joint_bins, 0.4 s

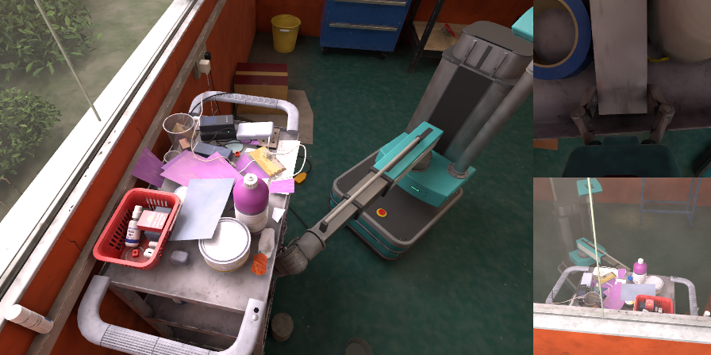R joints -4 148 165 -26 -74 -119, 901 -17 461, 31 -40 -86, -80 -61 0, 57. Torso joints 129. Camera 1161 299 1505, -41 -48 -77, -78 62 2

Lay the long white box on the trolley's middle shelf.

128 128 128 129 128 128 255 128
